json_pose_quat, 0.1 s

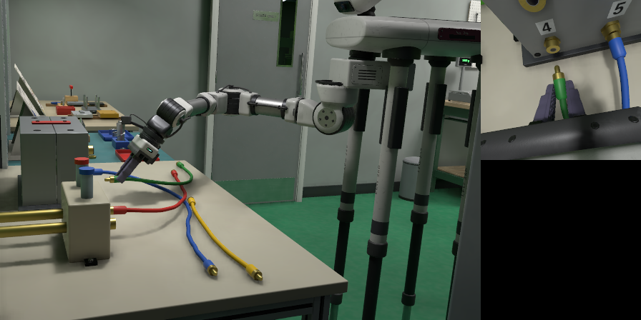R 865 155 918, 59 18 -79, 30 -95 0, 17. Base. Camera 698 1577 1281, -11 -97 -21, -99 10 6
{"arm": {"position": [0.865, 0.155, 0.918], "rotation": [0.048, -0.935, -0.142, -0.321], "gripper": 0.017}, "base": [0.000, 0.000, 0.000]}

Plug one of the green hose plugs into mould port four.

{"arm": {"position": [0.880, 0.161, 0.918], "rotation": [0.049, -0.936, -0.140, -0.321], "gripper": 0.000}}
